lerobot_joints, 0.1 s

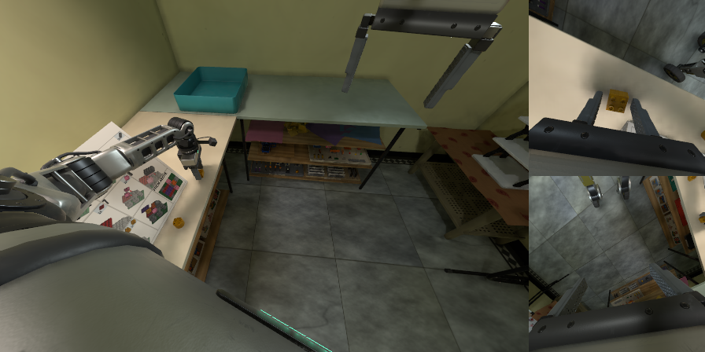R joints 104 11 -71 77 -81 114 -110, 444 -23 1219, 0 0 -100, 0 100 0, 110. L joints 26 54 -31 69 -121 80 -59, 429 476 802, 0 1 -100, -86 -51 0, 50. Torso joints 475. Base. Head 25 50. Camera 110 33 1343, 58 27 -77, 42 -91 0
{"right_j1.pos": 103.9, "right_j2.pos": 11.2, "right_j3.pos": -70.6, "right_j4.pos": 76.7, "right_j5.pos": -80.8, "right_j6.pos": 114.3, "right_j7.pos": -110.2, "right_grip.pos": 100, "left_j1.pos": 26.5, "left_j2.pos": 53.6, "left_j3.pos": -30.5, "left_j4.pos": 68.9, "left_j5.pos": -121.0, "left_j6.pos": 80.1, "left_j7.pos": -59.5, "left_grip.pos": 46, "t1.pos": 474.6, "forward.pos": 0.0, "left.pos": 0.0, "turn_left.pos": 0.0, "pan.pos": 25.1, "tilt.pos": 50.0}

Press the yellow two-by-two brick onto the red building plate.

{"right_j1.pos": 103.9, "right_j2.pos": 11.2, "right_j3.pos": -70.6, "right_j4.pos": 76.7, "right_j5.pos": -80.8, "right_j6.pos": 114.3, "right_j7.pos": -110.2, "right_grip.pos": 100, "left_j1.pos": 26.4, "left_j2.pos": 53.5, "left_j3.pos": -30.6, "left_j4.pos": 68.7, "left_j5.pos": -121.1, "left_j6.pos": 79.8, "left_j7.pos": -59.5, "left_grip.pos": 46, "t1.pos": 474.6, "forward.pos": 0.0, "left.pos": 0.0, "turn_left.pos": 0.0, "pan.pos": 25.0, "tilt.pos": 50.0}
